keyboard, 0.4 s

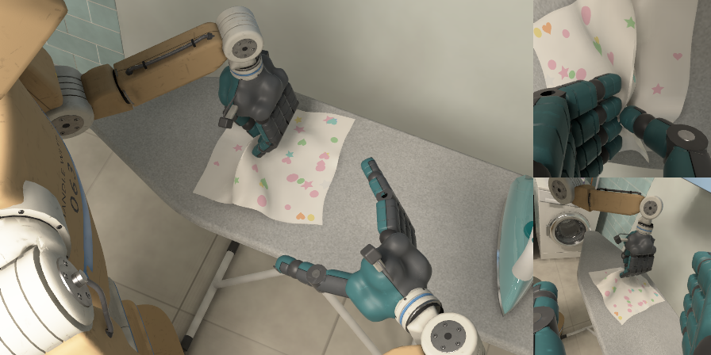R 157 1035 534, -48 33 81, 74 -34 58, 156, tips 0 -96 181, 43 93 184, 14 93 184, -14 93 184, -43 93 184. L 53 1281 873, 18 98 -7, -90 20 39, 0, tips 0 11 177, 43 -11 182, 14 -11 182, -14 -11 182, -43 -11 182. Camera 2240, 4 86 51, 100 -5 0

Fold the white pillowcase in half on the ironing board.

L> a46 f3 w20 i1 j1
